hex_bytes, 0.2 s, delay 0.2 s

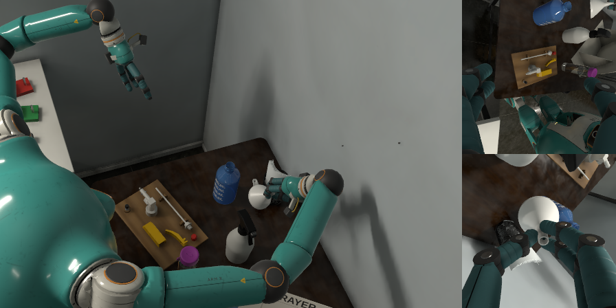R 277 1384 833, -42 84 34, -83 -51 22, 0, tips 0 -9 145, 12 9 147, -12 9 147. L -112 1265 1075, 45 81 -38, 40 -56 -72, 111, tips 0 65 146, 12 -63 147, -12 -63 147. Base. Camera 2300, 9 82 57, 99 -11 0

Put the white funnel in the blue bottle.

778A557B350774D8FEFFF8008008008008008008008008009299A89815698DB85C34F80081780980082F80980082F809800800800
